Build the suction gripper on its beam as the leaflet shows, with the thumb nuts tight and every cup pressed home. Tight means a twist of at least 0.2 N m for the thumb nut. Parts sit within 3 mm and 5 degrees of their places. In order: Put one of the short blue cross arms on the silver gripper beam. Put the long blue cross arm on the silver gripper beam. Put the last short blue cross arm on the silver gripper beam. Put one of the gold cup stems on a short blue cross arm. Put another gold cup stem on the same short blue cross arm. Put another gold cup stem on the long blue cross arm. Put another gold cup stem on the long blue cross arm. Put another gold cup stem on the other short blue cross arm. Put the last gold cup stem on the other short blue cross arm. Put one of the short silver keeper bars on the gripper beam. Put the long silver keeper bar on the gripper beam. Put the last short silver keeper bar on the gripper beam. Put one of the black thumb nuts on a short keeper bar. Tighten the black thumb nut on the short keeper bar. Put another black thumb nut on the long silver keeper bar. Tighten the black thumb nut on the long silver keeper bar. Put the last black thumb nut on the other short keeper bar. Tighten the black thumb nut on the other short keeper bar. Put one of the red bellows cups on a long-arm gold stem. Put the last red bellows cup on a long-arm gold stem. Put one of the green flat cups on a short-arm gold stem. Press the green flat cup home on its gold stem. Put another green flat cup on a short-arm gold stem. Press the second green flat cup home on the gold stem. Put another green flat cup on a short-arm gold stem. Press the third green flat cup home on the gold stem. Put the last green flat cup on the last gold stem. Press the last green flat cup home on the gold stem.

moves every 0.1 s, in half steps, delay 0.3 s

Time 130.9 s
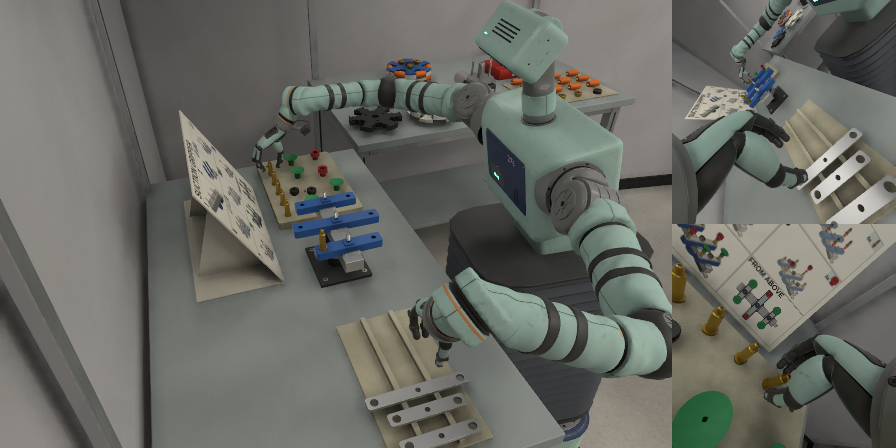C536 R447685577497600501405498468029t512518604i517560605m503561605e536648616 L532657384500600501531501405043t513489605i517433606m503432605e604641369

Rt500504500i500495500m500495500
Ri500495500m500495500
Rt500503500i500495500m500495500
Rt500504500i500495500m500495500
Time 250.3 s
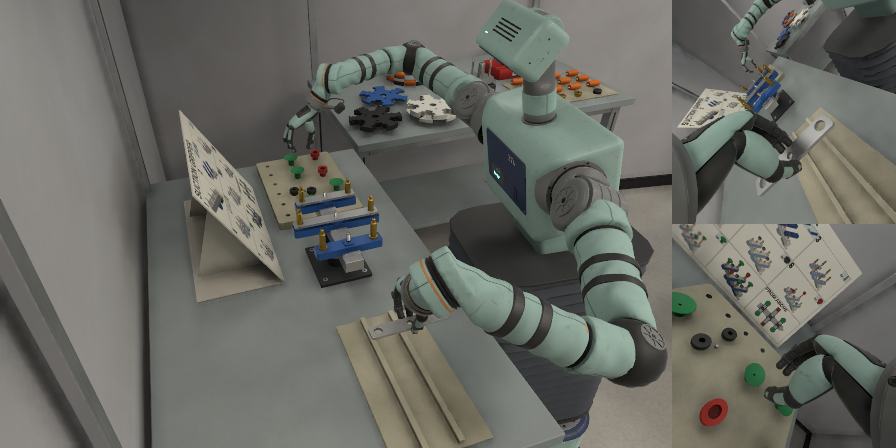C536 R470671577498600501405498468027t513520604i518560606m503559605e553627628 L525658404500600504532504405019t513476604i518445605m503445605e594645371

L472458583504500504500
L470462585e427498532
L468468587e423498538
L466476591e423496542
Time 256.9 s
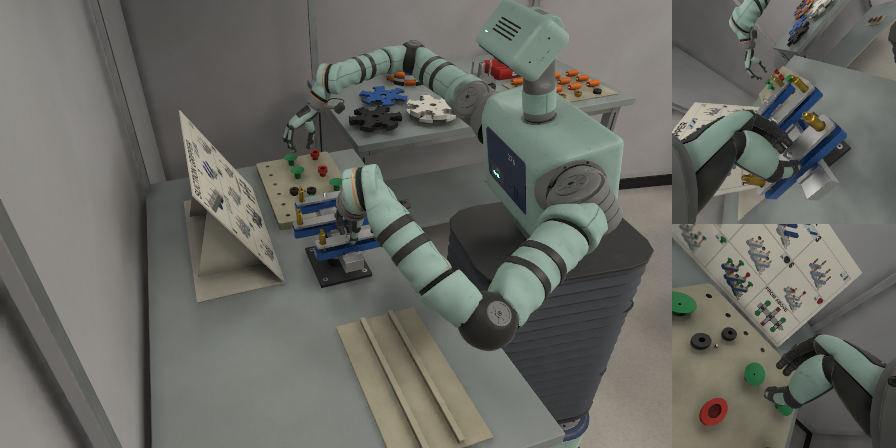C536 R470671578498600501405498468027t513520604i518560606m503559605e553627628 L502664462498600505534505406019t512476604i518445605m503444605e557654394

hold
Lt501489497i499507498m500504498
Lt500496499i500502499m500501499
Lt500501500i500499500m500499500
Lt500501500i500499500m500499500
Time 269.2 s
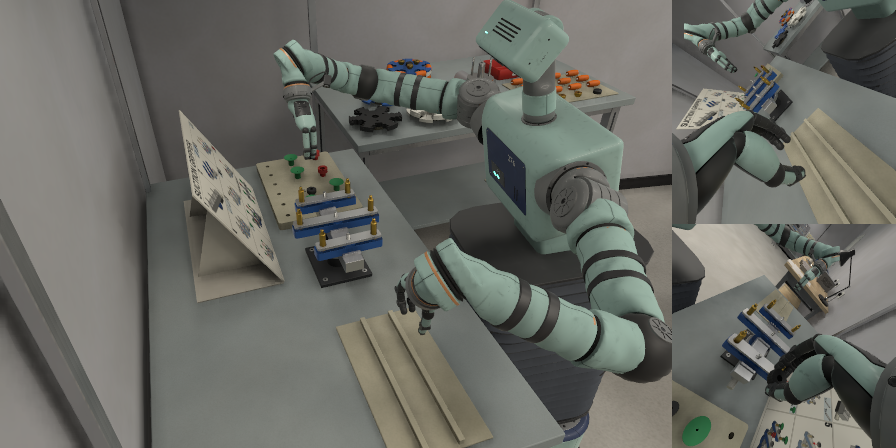C536 R481644510498600499526500403019t513523605i519555605m504555606e516630585 L528659399500600501531501405036t513485604i518436605m503437605e600643370

R538498413500470500500
R538498413500470500500
R540498413498470502500
R542496413498470502500
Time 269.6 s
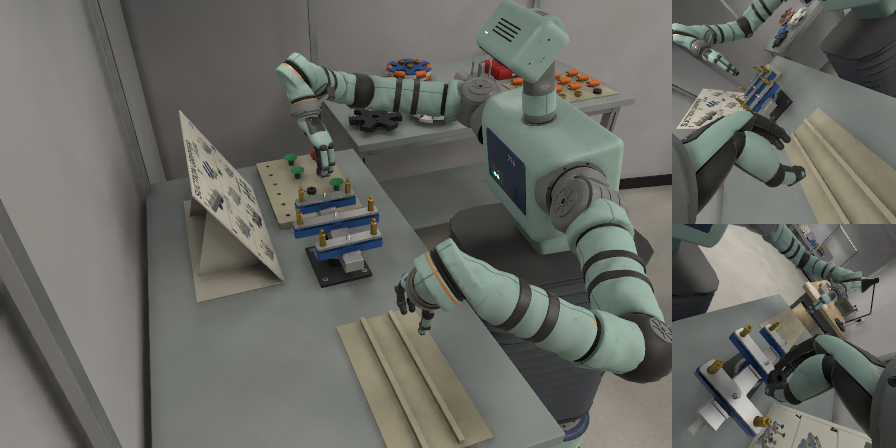C536 R490644489498600500548501412019t513523605i519555605m504555606e512629567 L528659399500600501531501405036t513485604i518436605m503437605e600643370

R542496417500472502500
R534500431500476502500
R525506449498480502500
R517520468498488500500
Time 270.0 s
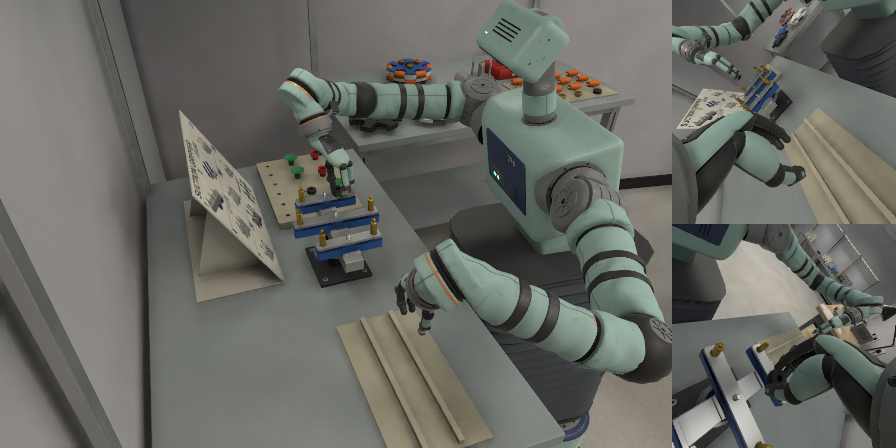C536 R499644469497600499567501425019t513523605i519555605m504555606e513627547 L528659399500600501531501405036t513485604i518436605m503437605e600643370

R510532482 L502496504
R504534494
R502530502
R502524504
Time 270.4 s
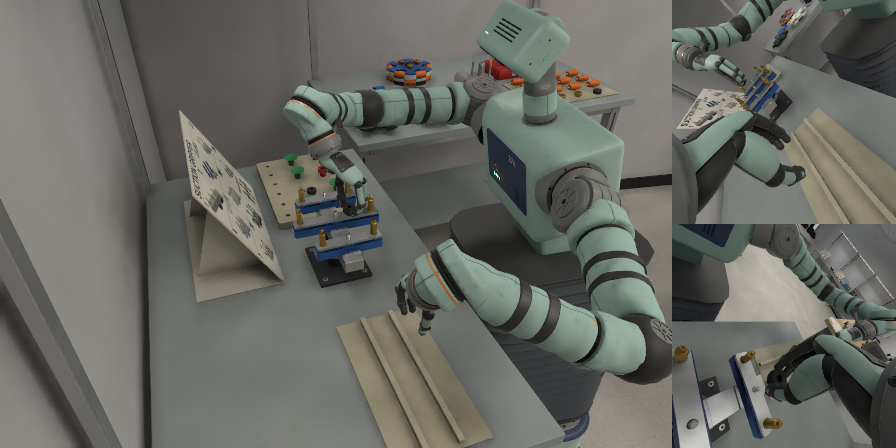C536 R503648460498600499574501432019t513523605i519555605m504555606e515627538 L528659399500600501531501405036t513485604i518436605m503437605e600643370

R502516502
R502512502
R502508504
R502502504
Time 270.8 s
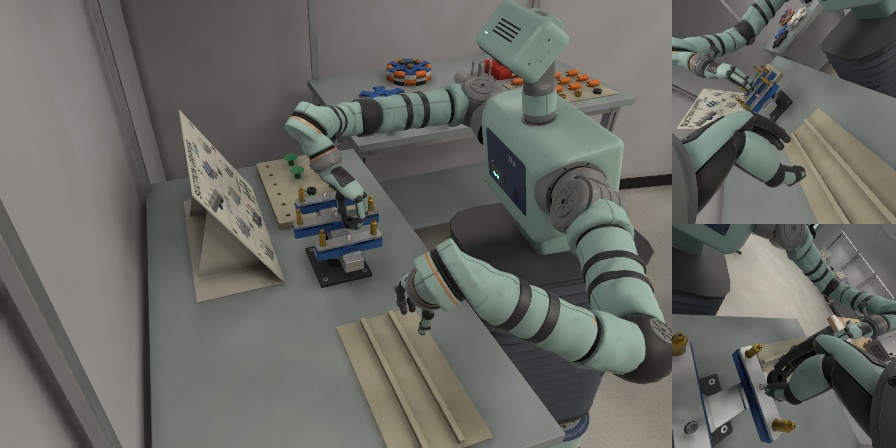C536 R503655460497600499574501432019t513523605i519555605m504555606e515633538 L528659399500600501531501405036t513485604i518436605m503437605e600643370

hold
hold
hold
hold
R502500504
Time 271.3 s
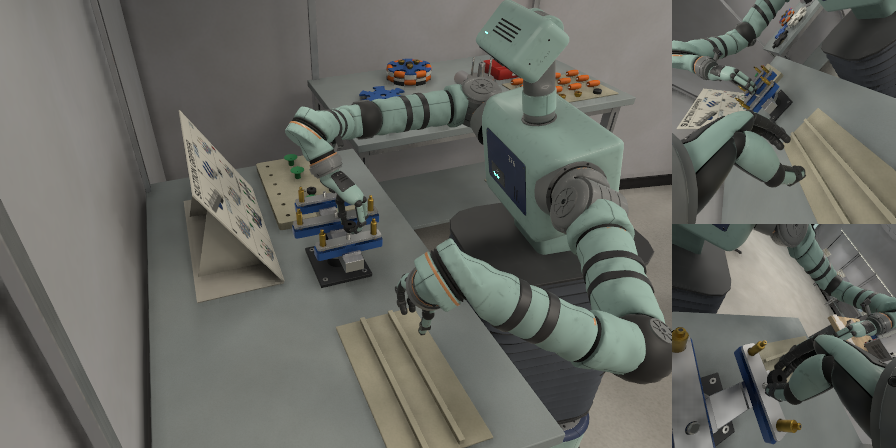C536 R503656460497600499573501432019t513523605i519555605m504555606e515634539 L528659399500600501531501405036t513485604i518436605m503437605e600643370

R500502502
R500502502498500502500
R500500502496500502500
R500500502
R500500502498500498500
hold
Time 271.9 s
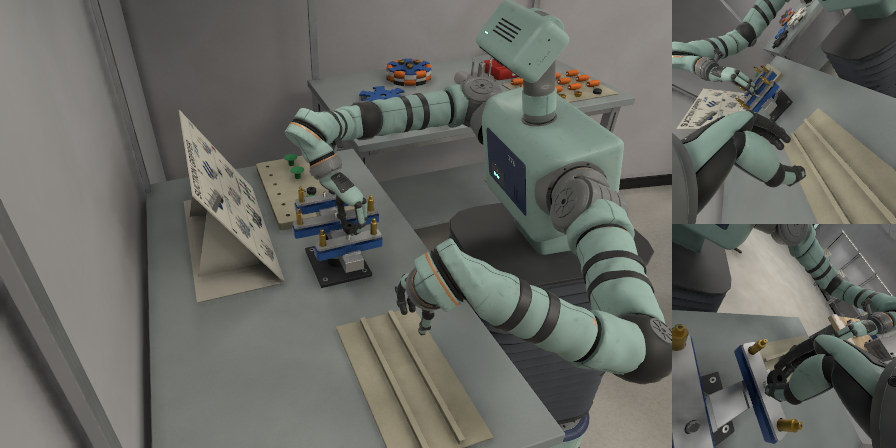C536 R502657460496600498574501432019t513523605i519555605m504555606e514635539 L528659399500600501531501405036t513485604i518436605m503437605e600643370

R502498502
hold
hold
hold
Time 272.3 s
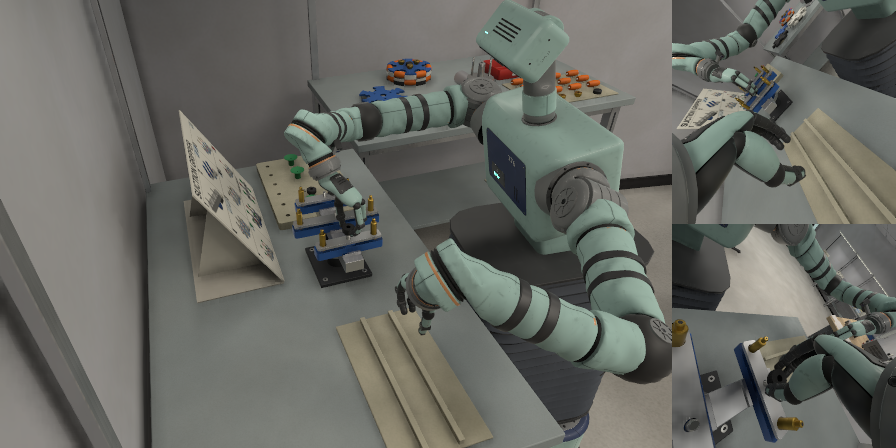C536 R502658459497600497574500432019t513523605i519555605m504555606e514636539 L528659399500600501531501405036t513485604i518436605m503437605e600643370

hold
hold
R502496504
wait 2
R502498504
R500500504
R502502504
R504502504
R502502502
R502502502
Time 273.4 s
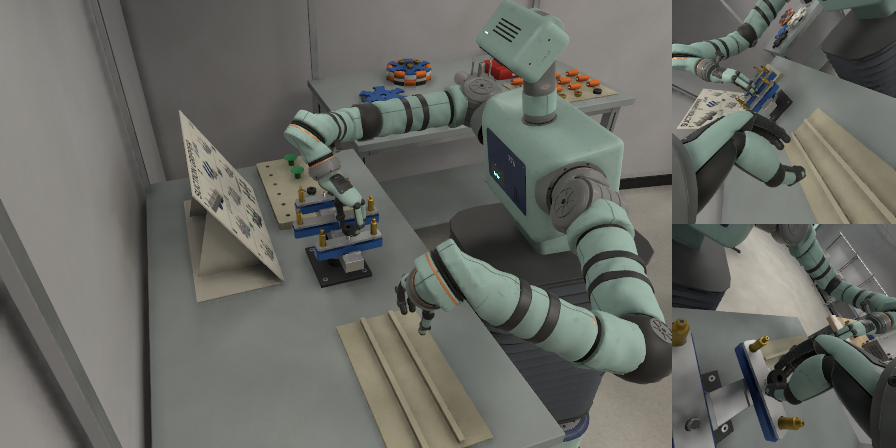C536 R502658460497600496574500432019t513523605i519555605m504555606e514636539 L528659399500600501531501405036t513485604i518436605m503437605e600643370

hold
hold
hold
hold
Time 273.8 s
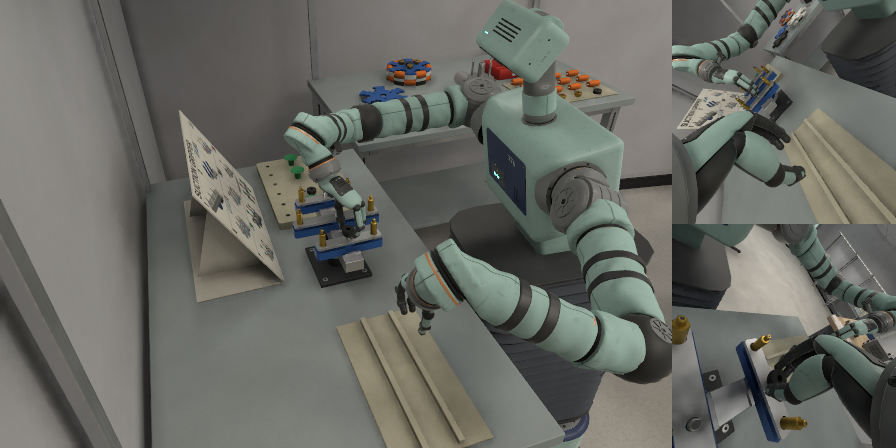C536 R502659459497600496574500432019t513523605i519555605m504555606e514637539 L528659399500600501531501405036t513485604i518436605m503437605e600643370

hold
R502498502
hold
R500500502
R500502502
hold
R502500502
hold
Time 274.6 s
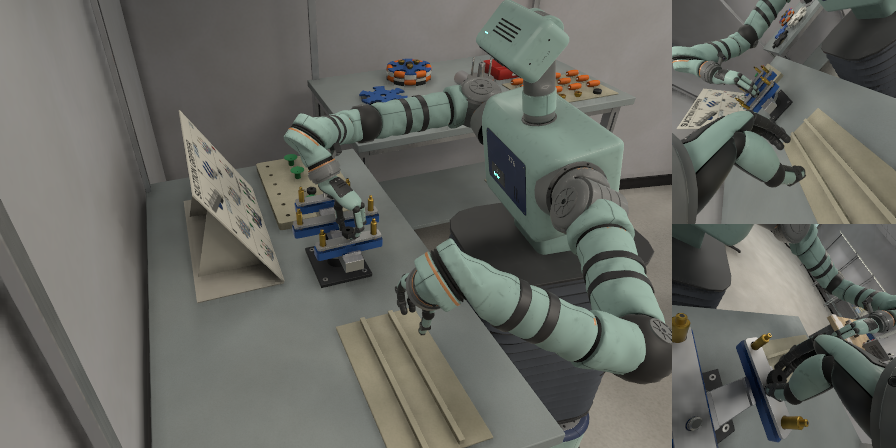C536 R502660459497600496574500432019t513523605i519555605m504555606e514637539 L528659399500600501531501405036t513485604i518436605m503437605e600643370

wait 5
R500500502
R500502502
hold
Rt499504499m499500499
R500502500t499505498
Rt499507498m498499499
R500500502t499510497
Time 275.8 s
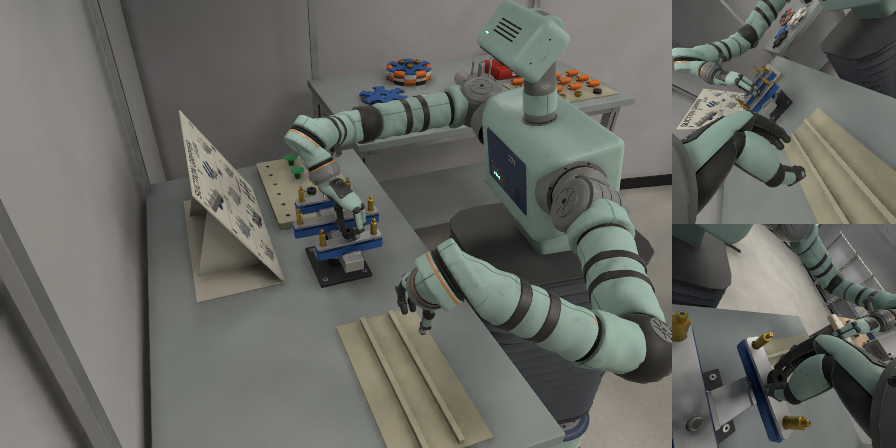C536 R502660459497600496574500432019t514523605i519555605m504555606e514638539 L528658399500600501531501405036t513485604i518436605m503437605e600643370

Rt499512497m500499500
Rt499513497m501500501
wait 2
R502500500500506500500
R502500500500516500500
